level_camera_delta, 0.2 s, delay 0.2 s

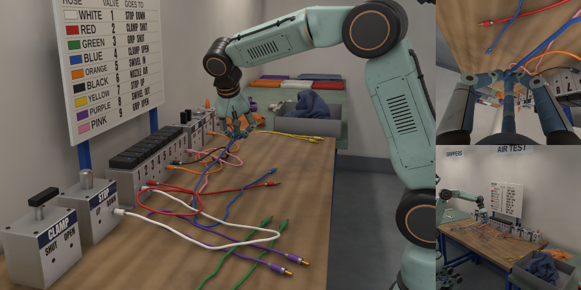R 54 306 1066, 18 88 45, -91 -3 42, 5, tips 0 -18 144, 5 5 144, -5 4 145. Base. Camera 461, 0 30 95, 100 1 0

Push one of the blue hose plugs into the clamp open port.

R444473413499454500526t500527484i469480469m532480468 B500500500
